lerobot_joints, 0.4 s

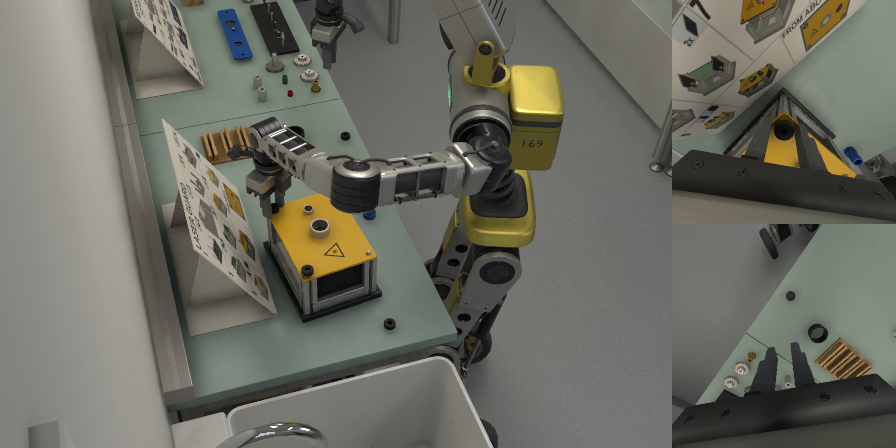R joints -47 118 51 111 -72 84 -121, 399 -300 213, 0 0 -100, 30 95 0, 20. L joints 107 35 -114 91 -76 77 19, 487 169 146, 0 0 -100, -54 -84 0, 33. Torso joints 475. Base. Camera 239 1504 1475, 6 -70 -72, -100 -8 0
{"right_j1.pos": -46.6, "right_j2.pos": 118.4, "right_j3.pos": 50.8, "right_j4.pos": 111.1, "right_j5.pos": -72.0, "right_j6.pos": 83.6, "right_j7.pos": -120.7, "right_grip.pos": 18, "left_j1.pos": 107.1, "left_j2.pos": 34.8, "left_j3.pos": -113.5, "left_j4.pos": 90.6, "left_j5.pos": -75.6, "left_j6.pos": 76.6, "left_j7.pos": 18.9, "left_grip.pos": 30, "t1.pos": 475.0, "forward.pos": 0.0, "left.pos": 0.0, "turn_left.pos": 0.0}

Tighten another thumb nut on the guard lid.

{"right_j1.pos": -46.7, "right_j2.pos": 118.4, "right_j3.pos": 50.7, "right_j4.pos": 111.2, "right_j5.pos": -72.2, "right_j6.pos": 83.4, "right_j7.pos": -120.6, "right_grip.pos": 18, "left_j1.pos": 109.6, "left_j2.pos": 34.0, "left_j3.pos": -117.4, "left_j4.pos": 91.0, "left_j5.pos": -73.5, "left_j6.pos": 73.9, "left_j7.pos": 68.8, "left_grip.pos": 30, "t1.pos": 476.6, "forward.pos": 0.0, "left.pos": 0.0, "turn_left.pos": 0.0}
